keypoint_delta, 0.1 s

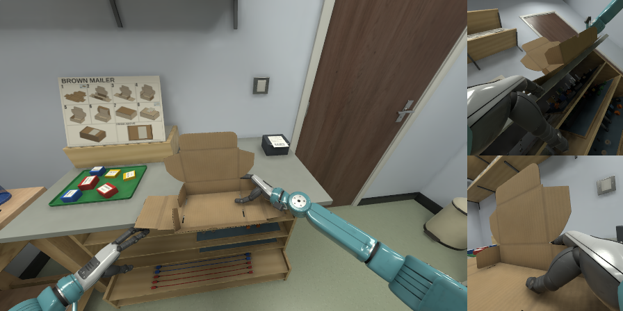R 12 445 418, -88 47 4, -19 -42 89, 59, tips 21 11 124, 21 84 125, 4 85 125. L -308 527 245, 35 71 62, -35 71 -61, 96, tips 15 12 123, 21 -106 124, 4 -107 126. Base. Head -7 34. Camera 1351, 0 56 83, 100 0 0

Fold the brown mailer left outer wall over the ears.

R497513498509512491500501509t467489494i501499500m500501500 L497478503501500498504500497t500500500i500500500m500500499 B500500500
